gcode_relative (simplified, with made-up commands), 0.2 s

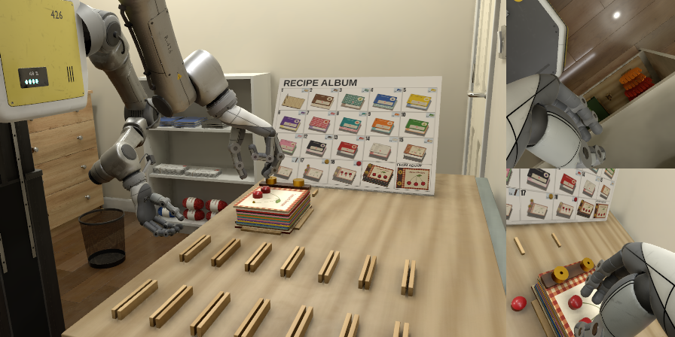R 561 93 949, -1 -1 -100, 86 52 -1, 32, tips 15 27 134, 26 74 135, 6 75 135, -11 43 71. L 275 232 752, 94 0 -34, 34 1 94, 14, tips 16 -36 134, 25 -66 136, 6 -66 135, -11 -67 131. Base. Camera 913 -777 1198, -37 90 -25, 93 37 -4

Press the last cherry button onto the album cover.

T1 G91 G1 X-13.8 Y21.1 Z-0.2 A0.1 B-0.6 C16.1 S31.8
T2 G91 G1 X0.0 Y0.0 Z0.0 A0.0 B0.0 C0.0 S14.1
